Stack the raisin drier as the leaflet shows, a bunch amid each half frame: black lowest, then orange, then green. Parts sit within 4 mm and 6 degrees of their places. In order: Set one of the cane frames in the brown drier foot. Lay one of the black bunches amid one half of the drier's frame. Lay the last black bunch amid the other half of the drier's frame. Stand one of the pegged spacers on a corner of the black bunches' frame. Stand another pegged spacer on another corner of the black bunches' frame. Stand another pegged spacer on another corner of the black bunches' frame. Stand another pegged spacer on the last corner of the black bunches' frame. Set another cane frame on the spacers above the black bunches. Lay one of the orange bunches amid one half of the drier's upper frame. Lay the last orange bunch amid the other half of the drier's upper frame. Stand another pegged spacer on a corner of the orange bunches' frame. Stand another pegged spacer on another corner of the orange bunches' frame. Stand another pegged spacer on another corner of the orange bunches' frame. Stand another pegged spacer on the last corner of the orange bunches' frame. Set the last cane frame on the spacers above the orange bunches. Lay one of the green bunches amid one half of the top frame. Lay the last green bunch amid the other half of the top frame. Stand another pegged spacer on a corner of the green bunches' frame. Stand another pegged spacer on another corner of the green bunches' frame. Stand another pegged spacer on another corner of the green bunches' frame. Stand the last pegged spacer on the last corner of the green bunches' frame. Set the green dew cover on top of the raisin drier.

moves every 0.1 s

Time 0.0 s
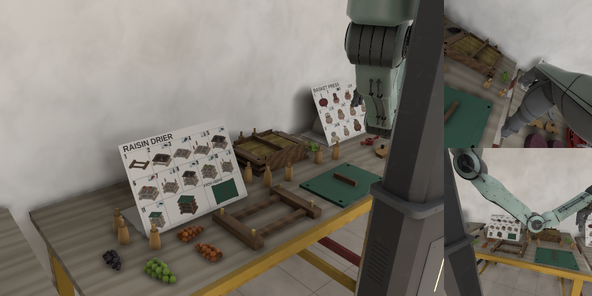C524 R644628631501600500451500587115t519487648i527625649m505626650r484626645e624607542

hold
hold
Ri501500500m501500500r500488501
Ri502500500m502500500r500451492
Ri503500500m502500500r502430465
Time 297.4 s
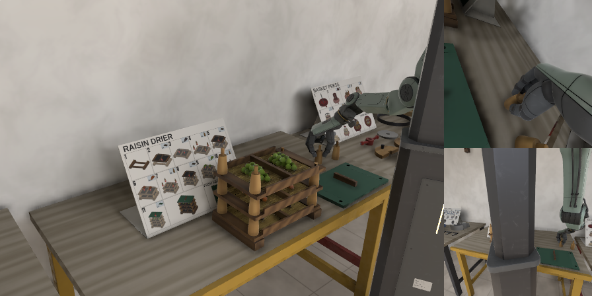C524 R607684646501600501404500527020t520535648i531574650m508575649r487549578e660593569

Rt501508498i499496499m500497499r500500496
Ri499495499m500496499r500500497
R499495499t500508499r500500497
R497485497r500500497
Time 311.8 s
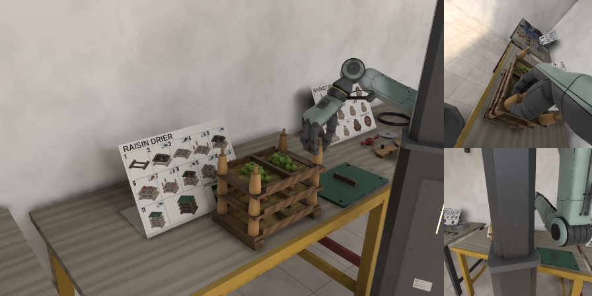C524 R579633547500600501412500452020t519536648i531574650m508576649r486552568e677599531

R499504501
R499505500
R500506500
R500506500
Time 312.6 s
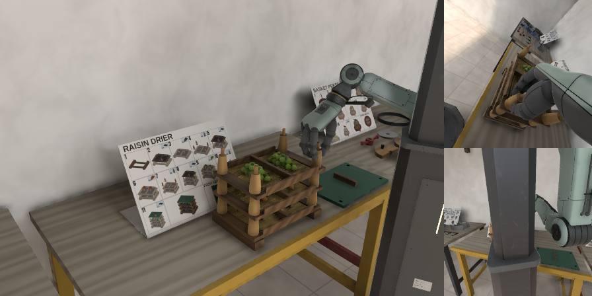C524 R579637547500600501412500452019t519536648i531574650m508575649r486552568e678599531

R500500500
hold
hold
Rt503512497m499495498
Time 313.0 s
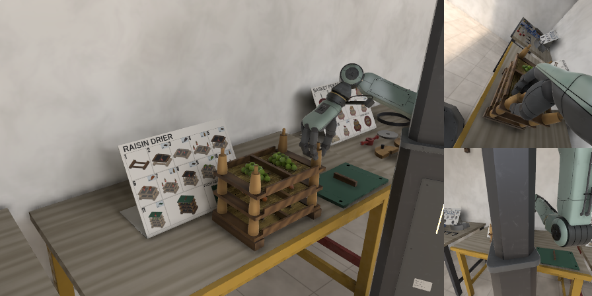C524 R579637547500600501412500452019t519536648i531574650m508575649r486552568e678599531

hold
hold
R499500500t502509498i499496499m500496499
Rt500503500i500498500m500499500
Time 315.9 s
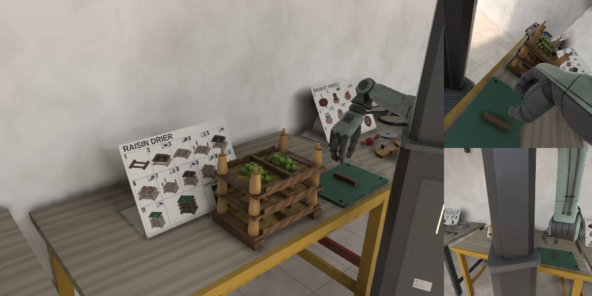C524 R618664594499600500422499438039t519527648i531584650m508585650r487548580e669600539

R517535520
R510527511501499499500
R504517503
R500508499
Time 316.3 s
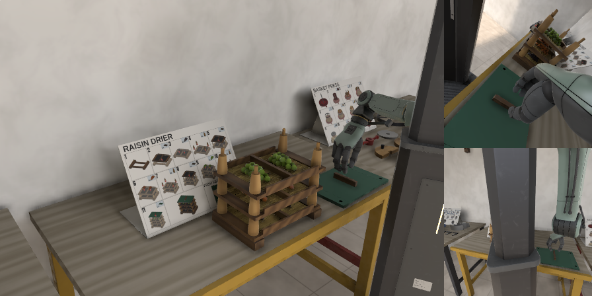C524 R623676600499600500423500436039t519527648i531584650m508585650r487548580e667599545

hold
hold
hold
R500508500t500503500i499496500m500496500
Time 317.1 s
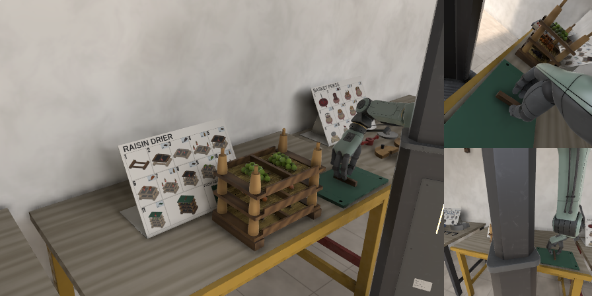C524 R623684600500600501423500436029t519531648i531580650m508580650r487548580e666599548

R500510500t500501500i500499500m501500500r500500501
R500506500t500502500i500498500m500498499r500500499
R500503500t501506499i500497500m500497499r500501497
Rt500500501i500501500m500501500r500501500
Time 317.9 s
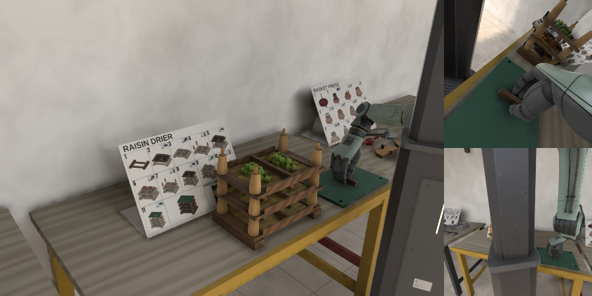C524 R623687600500600501423500436027t520533649i531579650m508580650r487549580e666599549

Rt500506500i500495500m500496500
Rt500506500m500495500
Rt500505500i500495500m500495500
Rt500505500i500495500m500495500
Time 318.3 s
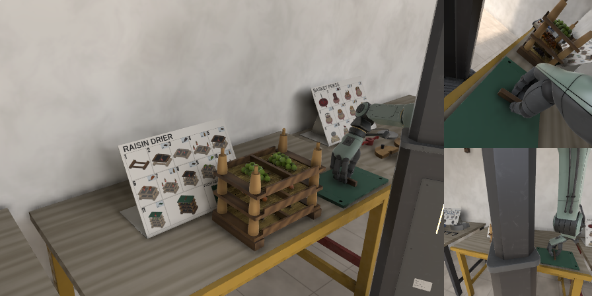C524 R623687600500600501423500436015t520539649i531573650m508573650r487549580e666599549

Rt500500499i500495500m500495500
R500500500t500499499i500495500m500495500
Rt500502500i500499500m500501500
Rt500510498i499498499m500498499r500500498
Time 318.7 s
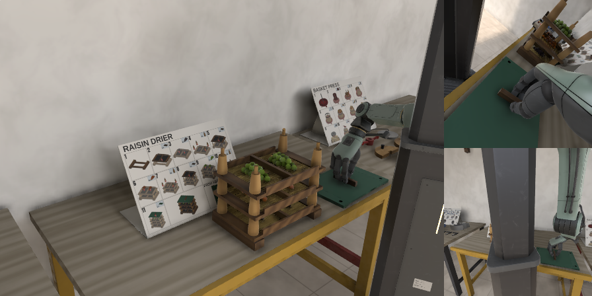C524 R623687600500600501423500436012t520539649i531570650m508571650r487549580e666599549

Rt501517496i499495498m500496498r500500496
Rt502520494i499492497m499492497
Rt502518494m499492496r500500496
Rt502518494i498490497m499491496r500500497
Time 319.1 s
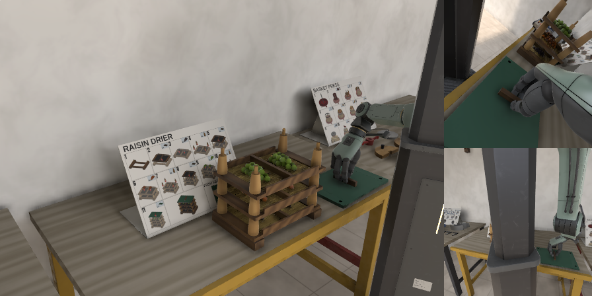C524 R623687600500600501423500436009t520542649i531570650m508570650r487549575e666599549

Rr500500497
Rr500501497
hold
Rr500501497
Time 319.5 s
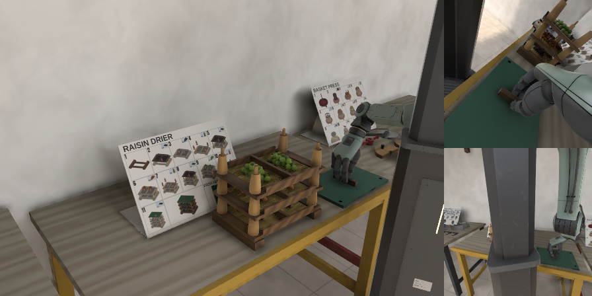C524 R623687600500600501423500436009t520542649i531570650m508570649r487550572e666599549

R499494500
R498484501r500501497
R496471501501502500500
R492458501500505500500
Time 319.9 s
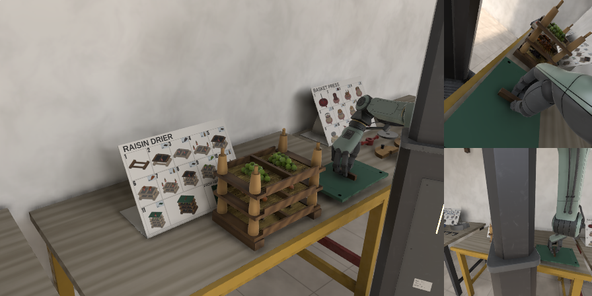C524 R622678600500600502422501438009t519542649i531570650m508570650r487551568e667599546

R489451500500507500500r500501499
R487450500500508500500
R486451497499510500500
R484450495499512500500
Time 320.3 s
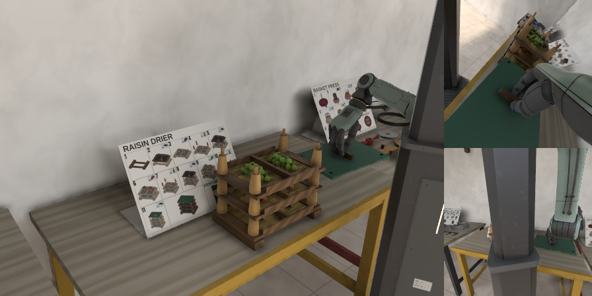C524 R616656599500600502414501449009t520542649i531570650m508570650r487552568e668600541

R483450493500513500500
R483451491500515501500
R482452489499517501500
R481454488499517500500
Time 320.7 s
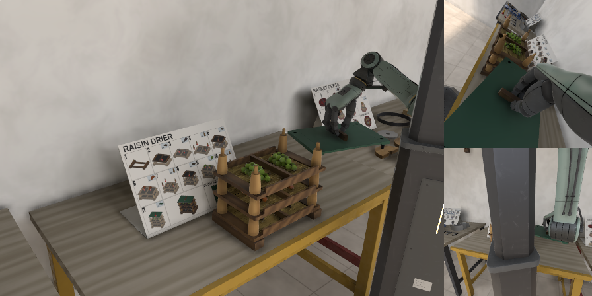C524 R608634595500600502404501471009t520542649i531570650m508570650r487552568e670600535

R480456487500517500500
R478458484500516501500
R474461478499512501500
R469466474499508501500
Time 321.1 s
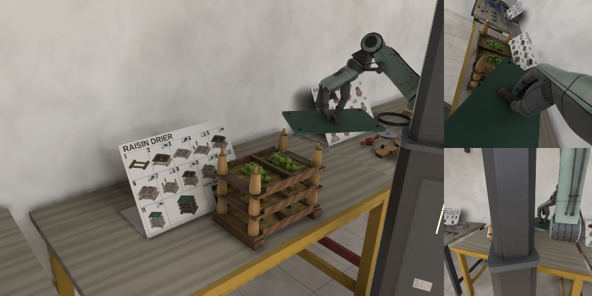C524 R597617586501600502400501492009t520542649i531570650m508570650r487552568e671600534

R465472471
R463478470500499501500
R461484469500495501500
R460491467499491500500
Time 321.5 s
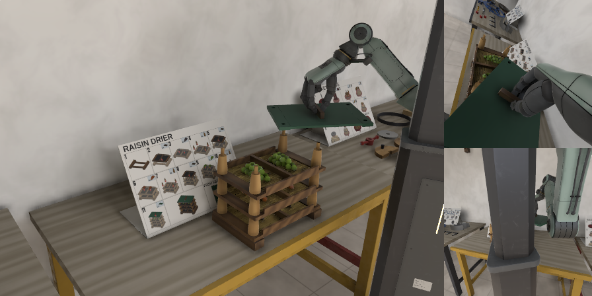C524 R580608573501600502401501489009t520542649i531570650m508570650r487552568e666600538

R460496466499487500500
R460500466499485501500
R460503467499484501500
R460505467499483501500
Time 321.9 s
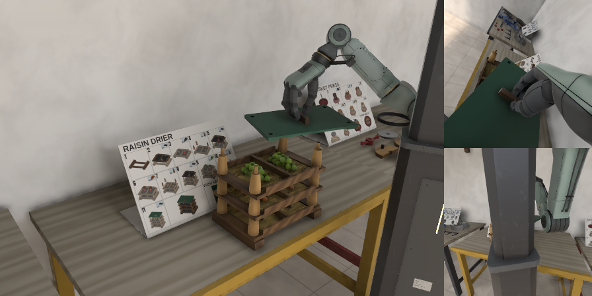C524 R563609558501600502406502467009t520542649i531570650m508570650r487552568e655598542

R460505467500482501500
R461506467500482501500
R464507470499484501500
R468507474499486501500
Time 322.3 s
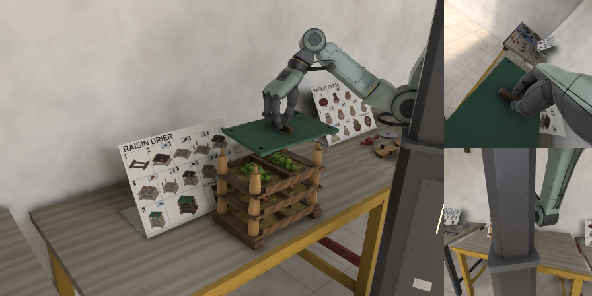C524 R546612544501600502417502445009t520542649i531570650m508570650r487552568e641595544

R477508481499489502500
R488511490499494502500
R495512497
R499508500
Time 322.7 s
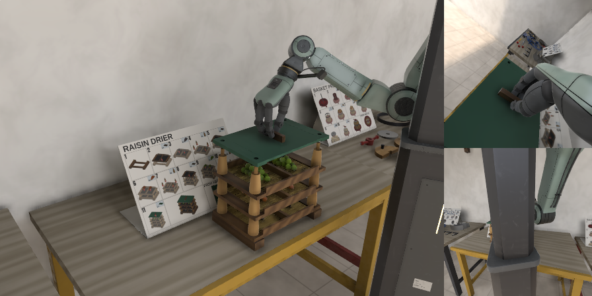C524 R541616540500600501421500439009t520542649i531570650m508570650r487552568e636593543

R500504501500499500500
hold
R500500500
hold
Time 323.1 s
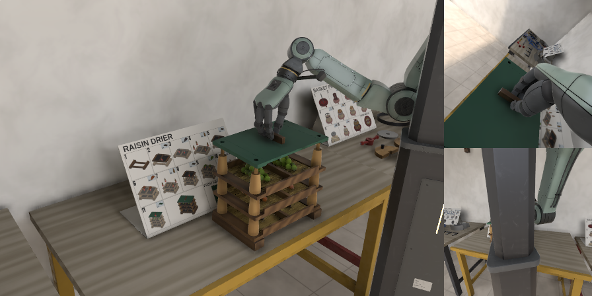C524 R541617540500600501422501438009t520542649i531570650m508570650r487552568e637593543

hold
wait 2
R501499500
hold
hold
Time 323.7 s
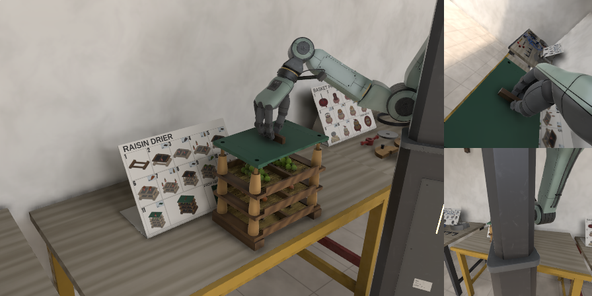C524 R541617540500600501422501438009t520542649i531570650m508570650r487552568e637594543

hold
R501501501498501501500
R501504501497501501500
R501505501498500500500
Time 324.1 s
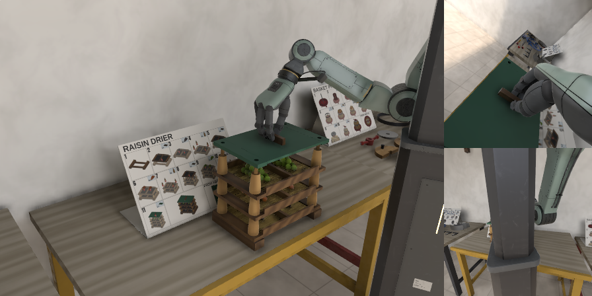C524 R541619541499600499421498439009t520542649i531570650m508570650r487552568e638594544

R501504501
R500505501
R500505500
R500505500t502517494i498489496m500492497
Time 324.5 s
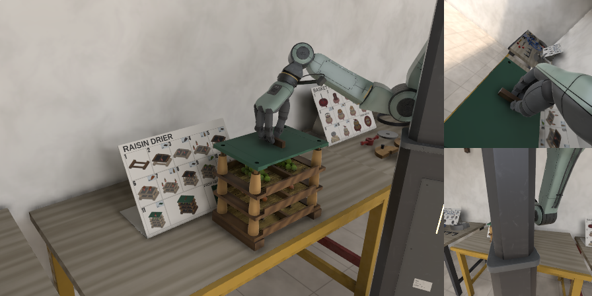C524 R542621541499600498421498438009t520542649i531570650m508570650r487552568e639594544

R501505500
R501505500
R500505500
R500505500
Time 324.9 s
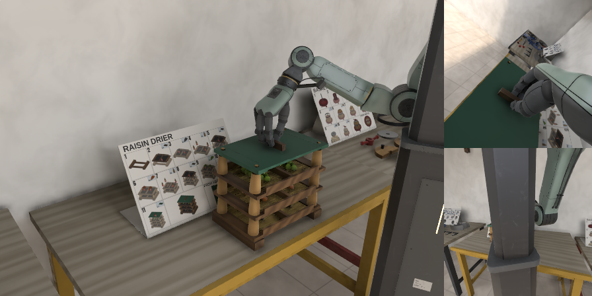C524 R542624541499600498421498438009t520542649i530569650m508570650r487552568e639594543

R501505500
R501504500
R500504500
R500503500
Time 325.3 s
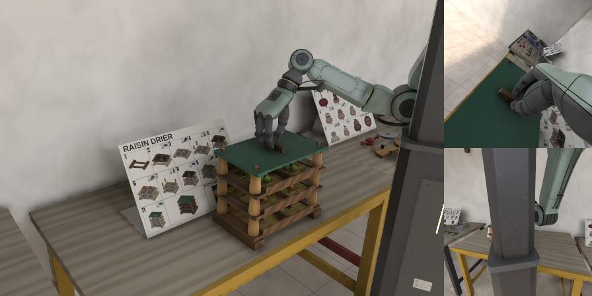C524 R542626541499600498421498438009t520542649i530569650m508570650r487552568e640595543

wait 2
Rt501511497i499494498m500495498
Rt500502500i500499500m500499500
Rt500499500i500501500m500501500
hold
R501501501t500500499i500501500m500501500
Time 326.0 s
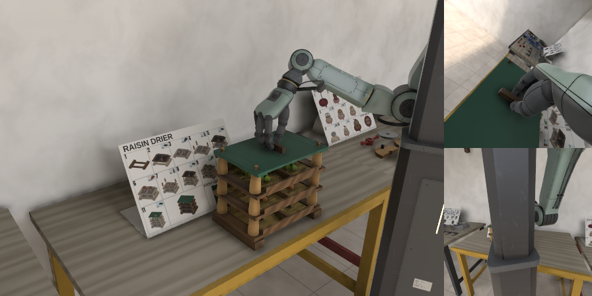C524 R542626541499600498421498438012t519540649i531571650m509571650r487552568e640595543

Rt500499500i500501500m500501500
Rt500496500i500504500m500504500
R501498499t500493500i500509499m500508499r500498505
R502490499t500491500i500511500m500510500r500497507
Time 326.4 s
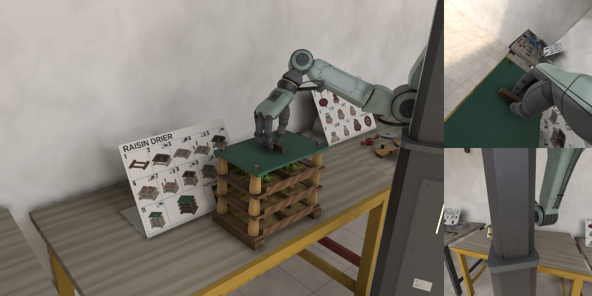C524 R542626541499600498421498438020t519536649i531575650m509576650r487551569e640595543

R504482500t500490500i500511500m500511500r500497508
R516478499t500489500i500510500m500510500r500499506
R531477497r500500505
R541480497
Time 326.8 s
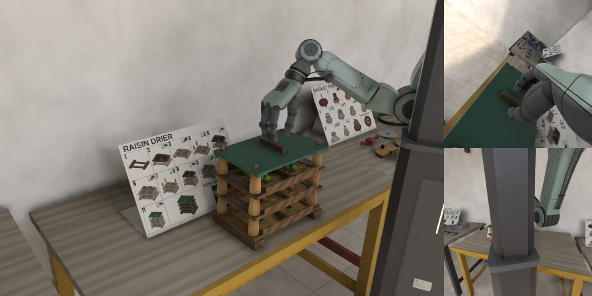C524 R549617540499600499421498438045t519524649i531589650m509588650r487548578e644596542

R546482497
R547482497
R545482497
R539485498
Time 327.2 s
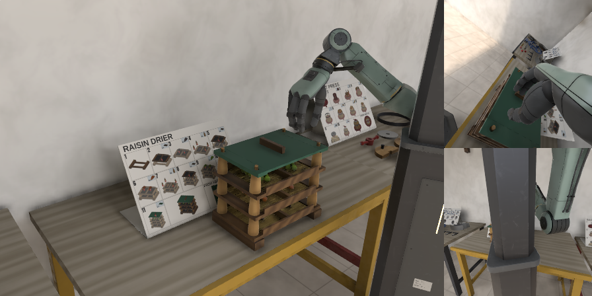C524 R569609539498600499421497439048t519522649i531590650m509589650r487548579e657599539

R531489499
R521493500
R511496500
R504499500
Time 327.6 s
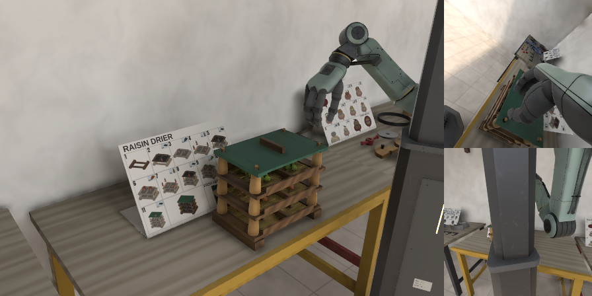C524 R579605539498600499421498439048t519522649i531590650m509589650r487548579e663599537

hold
hold
R500499500
hold
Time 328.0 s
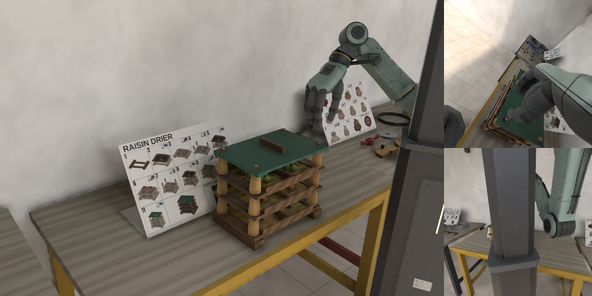C524 R579605539499600498421498438048t519522649i531590650m509589650r487548579e663599537

hold
hold
hold
hold
